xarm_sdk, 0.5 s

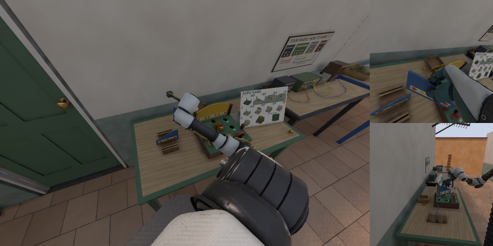R 429 -449 287, 29 10 -95, 32 -95 -1, 0, tips 15 40 125, 24 55 125, 7 55 126, -10 42 57, -21 38 54. Base. Head -46 46. Camera 47 -63 784, 48 -50 -72, -72 -70 0
arm.set_servo_cartesian([429.0, -448.5, 286.8, -179.6, -17.7, 18.8])
arm.set_gripper_position(2)
arm.move_thumb(15.0, 39.5, 124.6)
arm.move_index(23.6, 54.9, 125.1)
arm.move_middle(7.1, 54.6, 125.7)
arm.move_ring(-9.6, 41.6, 56.8)
arm.move_little(-20.7, 38.4, 54.2)
base.move(0.0, 0.0, 0.0)
head.move(-45.8, 45.9)

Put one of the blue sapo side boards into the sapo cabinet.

arm.set_servo_cartesian([410.3, -504.2, 286.8, -180.0, -17.4, -2.4])
arm.move_thumb(18.1, 66.2, 112.9)
arm.move_index(20.9, 43.2, 120.7)
arm.move_middle(5.5, 42.8, 119.3)
arm.move_ring(-10.0, 41.0, 57.1)
arm.move_little(-20.3, 38.5, 54.4)
base.move(0.0, 0.1, 0.0)
